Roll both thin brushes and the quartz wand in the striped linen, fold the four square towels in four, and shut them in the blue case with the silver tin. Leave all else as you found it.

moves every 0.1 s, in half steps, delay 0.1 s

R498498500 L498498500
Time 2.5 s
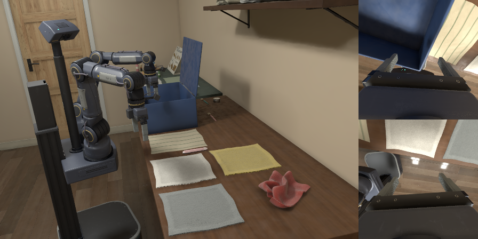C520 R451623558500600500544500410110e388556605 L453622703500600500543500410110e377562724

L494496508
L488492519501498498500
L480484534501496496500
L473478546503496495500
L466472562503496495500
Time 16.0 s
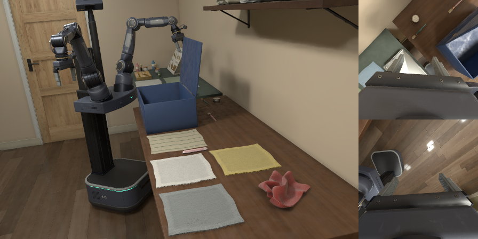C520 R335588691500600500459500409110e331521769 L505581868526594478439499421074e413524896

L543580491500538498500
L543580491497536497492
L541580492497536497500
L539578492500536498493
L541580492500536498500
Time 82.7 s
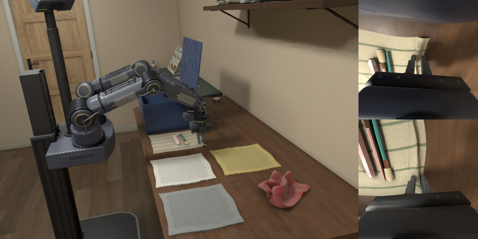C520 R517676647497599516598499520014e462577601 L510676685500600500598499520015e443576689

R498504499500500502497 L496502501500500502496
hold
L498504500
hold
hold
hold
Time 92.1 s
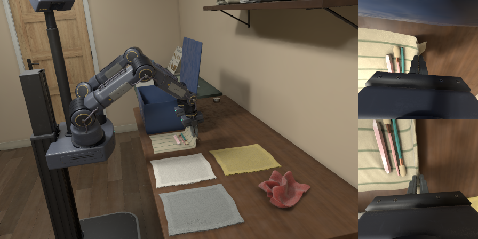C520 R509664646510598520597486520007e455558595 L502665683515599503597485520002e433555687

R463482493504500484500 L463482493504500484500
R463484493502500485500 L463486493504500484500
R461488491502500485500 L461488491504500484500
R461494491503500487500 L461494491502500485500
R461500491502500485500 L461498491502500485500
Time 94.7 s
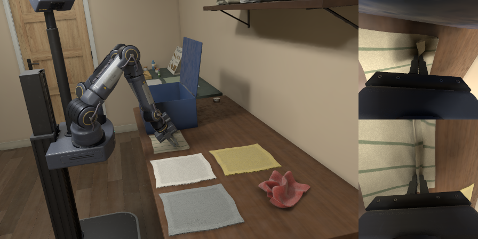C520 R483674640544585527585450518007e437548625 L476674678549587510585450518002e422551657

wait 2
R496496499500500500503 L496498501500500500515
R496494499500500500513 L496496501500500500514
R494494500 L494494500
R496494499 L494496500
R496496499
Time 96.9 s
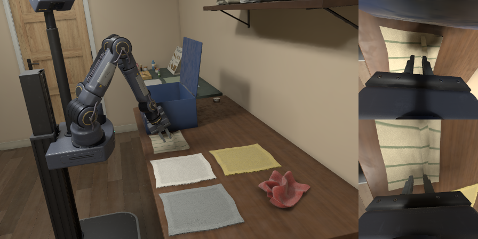C520 R472664638532592523591463519025e431536611 L465664676536593507591463519020e413538666

R472498495495500522500 L472498495495500520504e506492548
R471498493493500522500 L472498495495500520500e507496546
R469500493493500520500 L471500493495500522500e508498539
R470500495495500520500 L471498493495500522500
R472500495495500520500 L474498494495500520500
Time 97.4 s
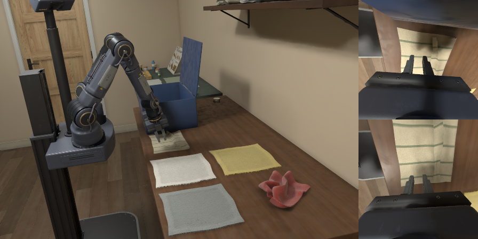C520 R465664637514597518596482520022e435536600 L458664674518598504596482520024e414536677

R476500496494500518500 L476498496496500517500
R479498497496500516500 L481498497496500516500
R483498498497500511500 L484498496497500513500
R489498497498500509500 L487500497498500509503
R493500498
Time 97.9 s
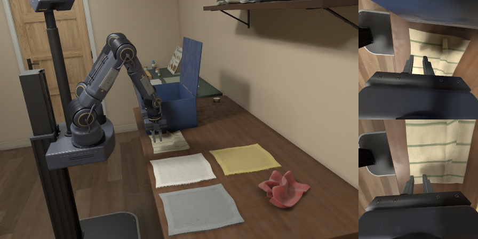C520 R459664636500599514598498520022e438538595 L452664673502600500598498520024e415536683

hold
hold
L498498500500500500497
R498498500
hold
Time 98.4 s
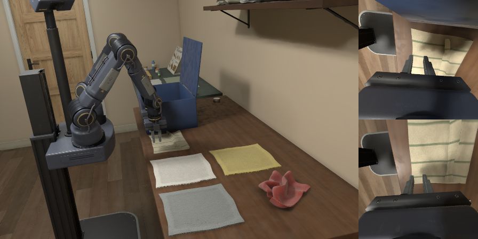C520 R459664635497599513598500520022e438539594 L452664673500600500598500520027e415536683

hold
R498506500 L498508500
R498516500 L496516501
R498526500 L496526501
R496532499 L496532501
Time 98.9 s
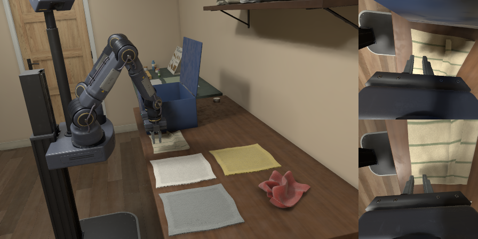C520 R459666635497599513598500521022e439540595 L452666673500600500598500520022e417537683

R496534499 L496536501
R496534499 L497534503
R496528501 L497530503
R496518501 L498520500
R496508501 L498510500
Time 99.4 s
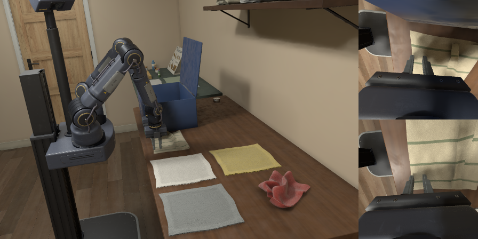C520 R458675636497599513598500520022e444545599 L451675673500600500598500520022e423543681

hold
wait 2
R498500499 L498500499
R498502500
R498504500 L498502500
L498502500
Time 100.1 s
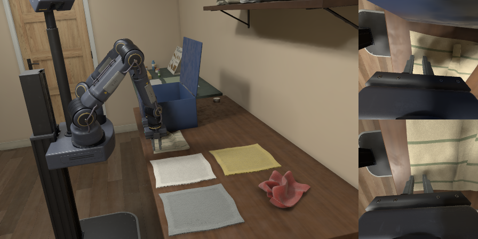C520 R458676636497599513598500520022e445546600 L451676673500600500598500520022e424544680

R498504500500500500496 L498502500500500500497
hold
L498504500
hold
R500502500 L498502500
hold
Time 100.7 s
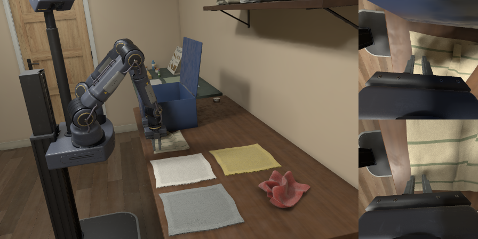C520 R458676636497599513598500520018e445546600 L451676673500600500598500520019e424544681

hold
hold
hold
hold
hold
R498504500
hold
R498502500
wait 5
R498504500
hold
R498502500
hold
hold
hold
R498504500
hold
hold
R498502500
hold
hold
hold
R498504500
hold
hold
R498502500
L498504500
hold
L498502500
R498504500
hold
hold
R498502500
hold
hold
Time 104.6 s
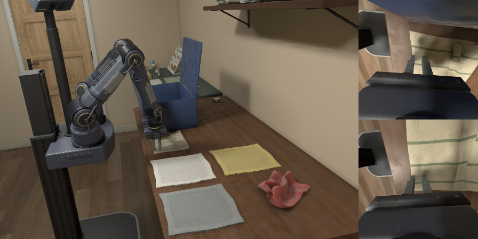C520 R458676636497599513598500520018e445546600 L451676673500600500598500520019e424544680

hold
R498504500
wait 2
R498502500 L498504500
R498502500502500500496 L498504500500500500496
L498502500
R498504500
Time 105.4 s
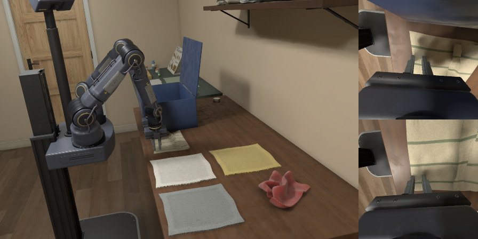C520 R458676636497599513598500520018e445546600 L451676673500600500598500520019e424544681

hold
R498502500
hold
R498502500500500500496 L498504500500500500496
hold
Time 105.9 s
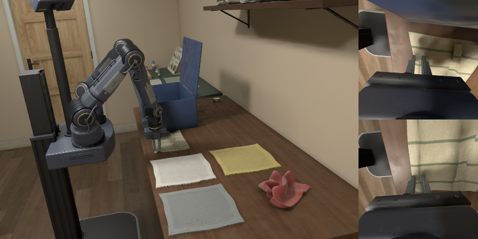C520 R458676636497599514598500520014e445546600 L451676673500600500598500520015e424544681

R498504500 L498502500
hold
R498504499500500500497 L498502500500500500497
R498502499
hold
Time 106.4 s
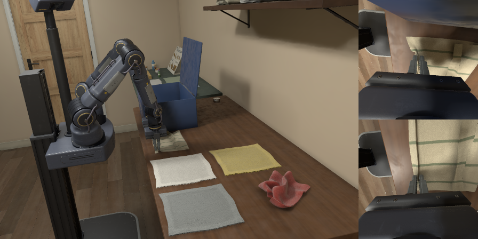C520 R458676636497599514598500520006e445546600 L451676673500600500598500520007e424544681

R498504500500500500503
R498504500500500500497 L498504500500500500497
hold
R498502499 L499502502500500500505
R498502499500500500507
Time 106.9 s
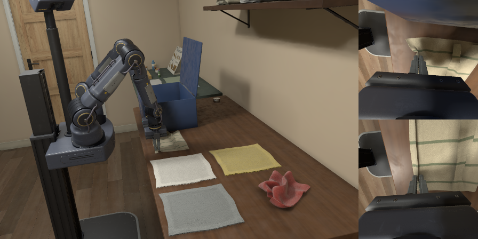C520 R458676636497599514598500520006e445546600 L451676673500600500598500520002e424544681

R498504499 L498502500
hold
L498504500500498500495
R498502499
R498502499500500500495 L498502500500500500500
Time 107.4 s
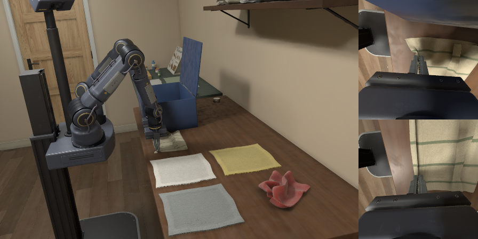C520 R458676636497599514598500520003e445546600 L451676673500600500598500521004e424544681

R498504499
hold
hold
hold
hold
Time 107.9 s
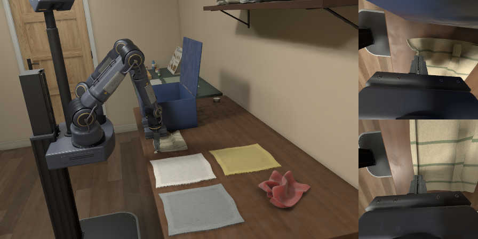C520 R458676636497599514598500520001e445546600 L451676673500600500598500521002e424545681

R498502499 L498504500
hold
hold
hold
hold
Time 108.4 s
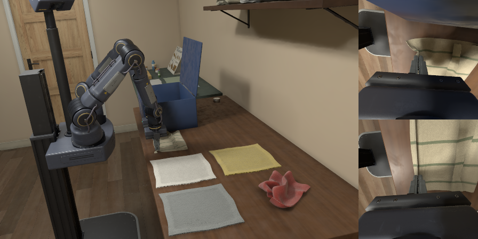C520 R458676636497599514598500520001e445546600 L451676673500600500598500521002e424545681

hold
hold
hold
hold
hold
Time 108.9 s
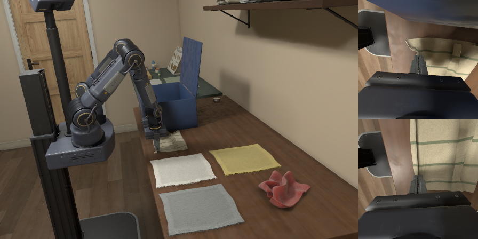C520 R458676636497599514598500520001e445546600 L451676673500600500598500521002e424545681

R500496500 L499496502
R500488500 L500488502
R502476500 L500476502
R504468501498502500500 L503468503
R511460501 L509458504
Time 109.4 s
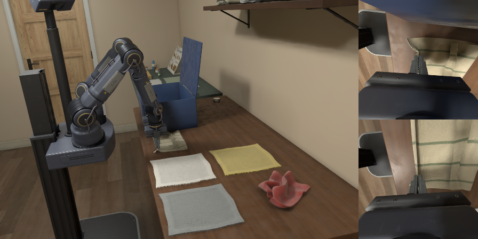C520 R459673636497599514598500520001e444545598 L452673673500600500598500521002e422543682

R517454504 L516454506502500500500
R519452503 L520452505
R522454505 L522454507
R528458505499498502500 L527460508500500502500
R535462508499500504500 L533462508499500504500
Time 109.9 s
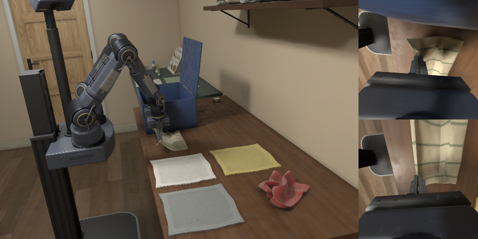C520 R464661637497599513598500520001e439539593 L457661675500600500598500521002e416537684

R537468507500500506500 L535468510498500507500
R537470509498500507500 L538470511498500507500
R539476509498500507500 L540476511500500506500
R544480510498500507500 L542480510500500506500
R546484509498500507500 L546486509500500506500
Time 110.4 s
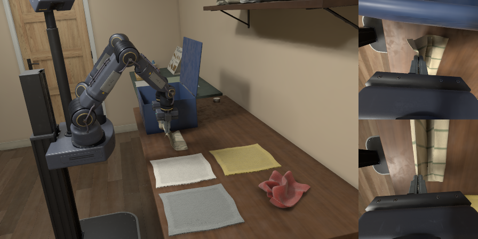C520 R474653639491599512598507520001e441541590 L467654677494600499598506521002e417537688

R544490510498500507500 L546488511500500508500
R546494509500500506500 L546494511498500509500
R546500509498500507500 L544500511498500507500
R546504509498500507500 L544504511498500507500
R546506511498500507500 L545506513498500509500
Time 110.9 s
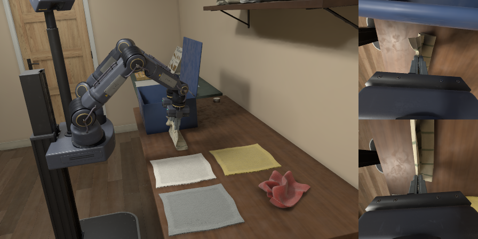C520 R487652642484598511597514520001e447548592 L480652679487599497597513520002e425545689

R544512510498500509500 L544512511498500509500
R541518508498500509500 L542520510498500509500
R539524509498500509500 L539524509500500508500
R539526509496500509500 L539526509500500508500
R535530508498500509500 L535532510498500509500
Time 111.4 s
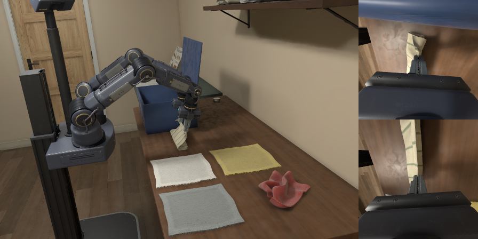C520 R499657644476597509595522520001e456561598 L492657682479598496595522520002e435558689

R533534506498500507500 L531536509498500509500
R528538505498500507500 L529536507498500507500
R526538506498500507500 L527538508498500507500
R520534505498500507500 L520536505498500509500
R515530502498500509500 L514532505500500508500
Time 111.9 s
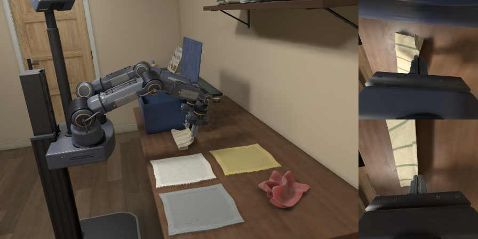C520 R507666646468595508594530519001e462578605 L500666684471596493593530520002e444578690

R509522502498500507500 L509522504500500506500
R504516501499500504500 L505514503
hold
R498502499
L496498499500502502500
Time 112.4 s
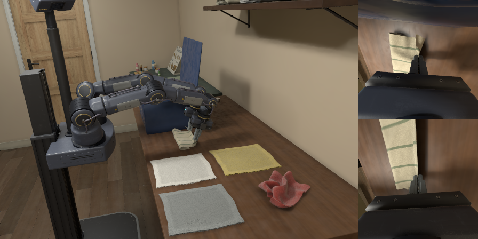C520 R510671646464593507592534519001e464590609 L503671684467594493592533520002e446592689

hold
L496500501500500500500
hold
hold
hold
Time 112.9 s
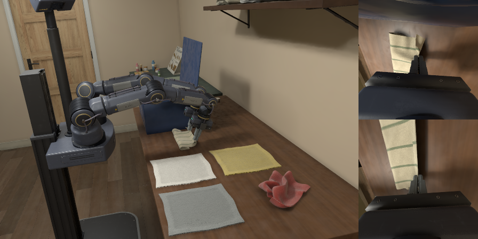C520 R510671646464593507592534519001e464590609 L503671684467594493592534519002e447593689

hold
R500498498 L498500500
R502500500500500498500 L500500502501500498500
R504500501499500496500 L502500501501500496500
R506500500500500494500 L505498503500500494500
R506500500500500494500 L505500503501500496500
R506502500500500494500 L505502503503500495500
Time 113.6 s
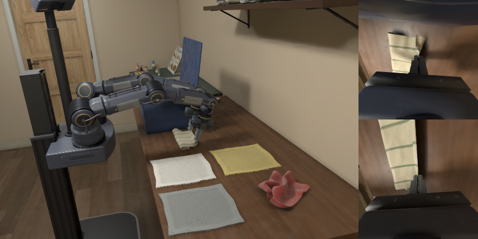C520 R511671647466594507593532519001e464590609 L504671684469595493593531519002e447593689

R506502500500500494500 L505502503502500493500
R506500500500500494500 L505500503502500493500
R508500500500500494500 L505500503500500494500
R506500500501500496500 L505500503501500496500
R504500501501500496500 L505500503501500496500
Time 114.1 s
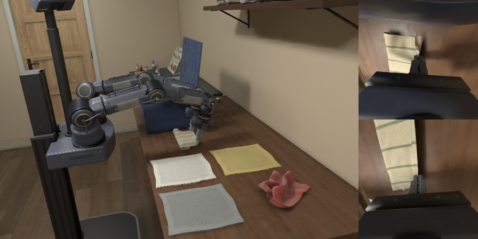C520 R513672647471595508594527519001e464589609 L506672685474596494594527520002e446591689

R502500500 L502500501
L500498500501500498500
R500498498
R498498499 L496498501
hold
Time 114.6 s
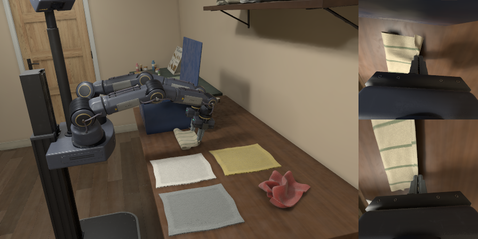C520 R515672647473596508595525519001e464590609 L508672685476597495595524520002e446591689

hold
R498502499503498495500 L496502501501500496500
R500506498504498491500 L496506501502502493500
R500508498503500489500 L498508500504502491500
R500508498501500489500 L499510502502500491500
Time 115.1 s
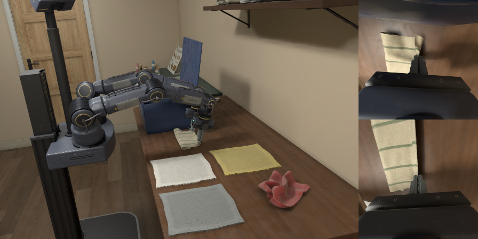C520 R515673647476597510595522520001e464587608 L508673685479598496596522520002e446588689

L499504502500500494500
hold
hold
hold
R500498500500500498514 L500498502502500500515
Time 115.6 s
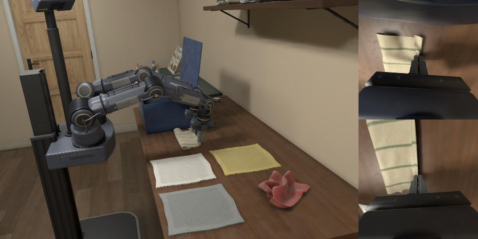C520 R515674647480597510596517521001e464585606 L508675685483598496596518520002e445585689

R504498499500500498516 L502498501502500500516
R506498500 L504498501
R504500501 L505498503
R500498502 L502498500
R498498500
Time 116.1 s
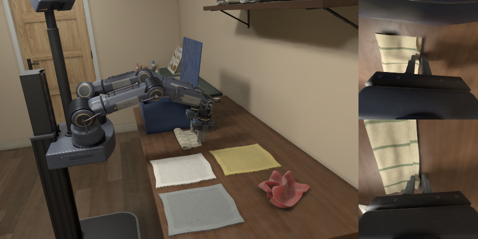C520 R517674648481598510596517520017e464586607 L509674686483598497596517520018e446587689

hold
hold
R502498501500500498500 L504498501501498496500
R509498504500500494500 L509496504502498491500
R512496505502502491500 L511496503502500491500
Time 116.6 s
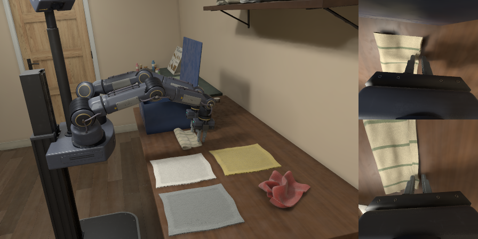C520 R517674648482598510597516520017e464586607 L510674686485599497597515521018e446588689

R511496503502502491500 L511496503502500491500
R513496503501500489500 L511498503501500489500
R513496503501500489500 L513496503501500489500
R511496503504500491500 L513496503501500489500
R511496503504500491500 L511498503502500491500
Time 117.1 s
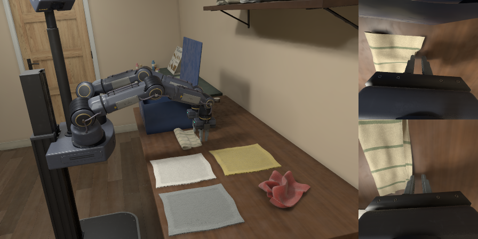C520 R521674649491599512598507520017e463584607 L514674686493600499598507521018e445585689

R511498503502500491500 L511498503502500491500
R511498503500500492500 L511496503502500491500
R507498502500500494500 L507496502500500494500
hold
hold
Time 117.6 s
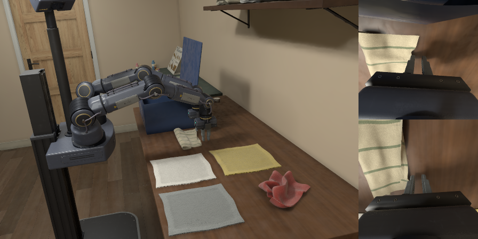C520 R524674650497599513598500520017e463583607 L517674687500600500598500521018e445583689

hold
R496494499500500500505 L496484499500500500503
R496488499 L493468496500500500509
R496482501 L490448494
R496478501500500500510 L484436494502500500514
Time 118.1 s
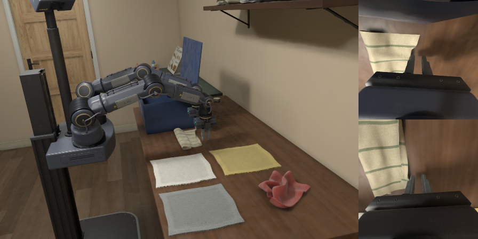C520 R524672649497599513598500520018e463582607 L517669687500600500598500521023e444581689

R496474499 L471420491
R493470498500500500505 L458414488
R493468498 L445410485
R494468500500500500506 L436416485500500500504
R489470499 L433418486e444418508
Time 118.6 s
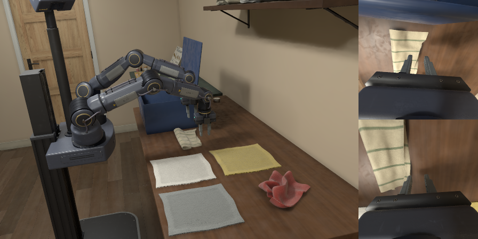C520 R523665649497599513598500520038e462577606 L507648684501600500598499521036e436560687

R486470495500500500507 L433420486
R482474494498500499500 L433418486
R480476493498500499506 L433416486500500502504
R475480492496500499500 L431416487499502502500
R473482490496500499505 L432420491499504502500
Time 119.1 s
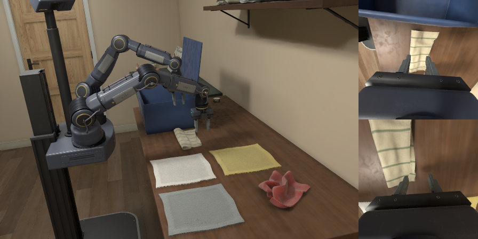C520 R519659648497599512598500520051e459570604 L490627680501600500598499521040e419539689

R471486491496500499500 L434436507500514502500
R470488489496500499506 L433448521500526502500
R470490489496500499500 L438464532500532500500
R470490489496500499505 L447474536500534500500
R470490489496500499500 L448478540500536502500
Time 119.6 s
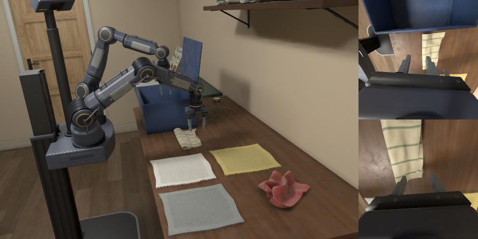C520 R512656645498600508598500520067e456562602 L473613685501600500600499502040e401528696

R470490489496500499505 L448480540500538502500
R470488489496500499500 L448480540500536500500
R470488489494500500506 L450478538500536500500
R470490489494500500500 L448478538500536500500
R471490491496498499504 L450480538500536500500
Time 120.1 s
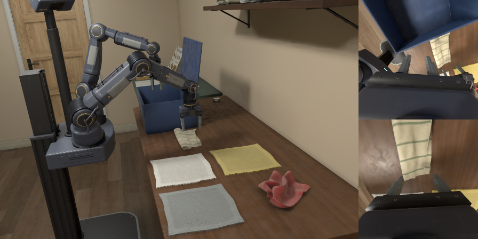C520 R505653643499600503598500520078e451555601 L461608695501600500595499469040e388523705

R473492490496500499500 L455482534500530502500
R477492491 L464484528502526501500
R484494494498500500500 L472488520500520500500
R490494494 L478492512500512500500
R493496496 L487494507500506500500
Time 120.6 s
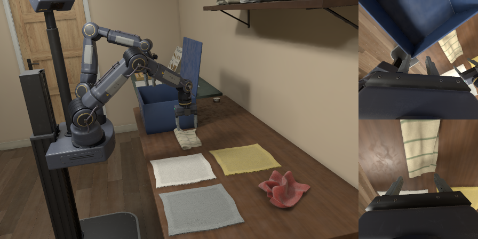C520 R500652641500600501598500520082e448550600 L451604703501600500585499447040e377522711

R496498499500500500504
hold
hold
hold
hold
